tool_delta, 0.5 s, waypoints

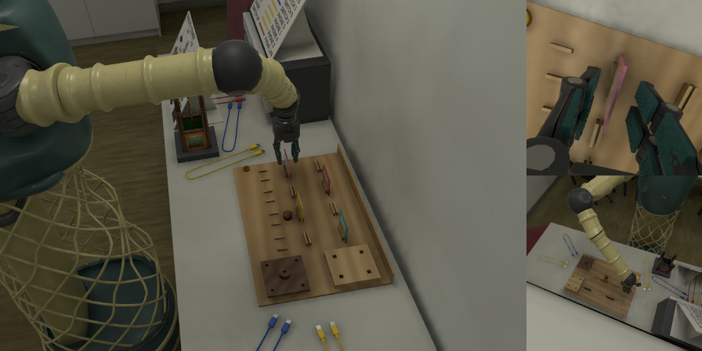R 24 1160 1290, 0 100 0, 99 0 17, 40. Base. Camera 2068, -3 70 72, 100 5 0

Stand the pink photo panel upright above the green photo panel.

R499500500500500500460 B500500500
